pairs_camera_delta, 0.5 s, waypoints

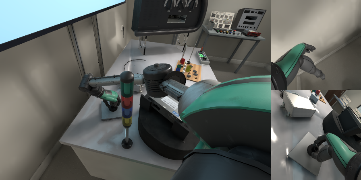R -138 89 713, -5 75 66, 94 -19 29, 23, tips 14 29 124, 24 65 125, 6 68 126, -10 40 58, -22 41 52. L -509 301 312, -5 76 65, 97 19 -14, 96, tips 15 12 123, 21 -106 124, 4 -106 125, -13 -107 122, -28 -104 102. Base. Head -42 38. Camera 1348, 6 -75 -66

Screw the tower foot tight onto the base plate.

R: position x=-1 y=+0 z=+0 rotation rx=+0.0 ry=-0.1 rz=+0.0 grip=+8 thumb thumb_x=+1 thumb_y=-4 thumb_z=+0 index index_x=-1 index_y=+5 index_z=+0 middle middle_x=+0 middle_y=+2 middle_z=-1 ring ring_x=+0 ring_y=+1 ring_z=+6 little little_x=+0 little_y=-1 little_z=+4 | L: position x=+0 y=+0 z=+0 rotation rx=+0.5 ry=-0.3 rz=+0.4 | base forward=+0 left=+0 turn_left=+0.0 | head pan=+0.0 tilt=-0.2
